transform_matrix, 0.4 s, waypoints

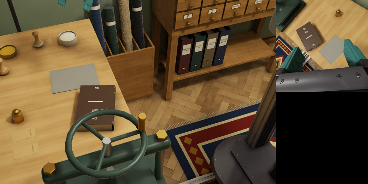R 816 -393 377, 48 53 -70, 74 -67 0, 94. Base. Camera 956 674 1024, -24 -64 -73, -94 35 0
matrix: 0.470 0.738 0.484 0.816 0.515 -0.675 0.528 -0.393 0.717 0.001 -0.698 0.377; gripper: 0.094
base: 0.000 0.000 0.000

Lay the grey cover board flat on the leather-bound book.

matrix: 0.470 0.738 0.485 0.816 0.514 -0.675 0.529 -0.393 0.718 0.001 -0.696 0.376
base: 0.054 -0.001 0.000
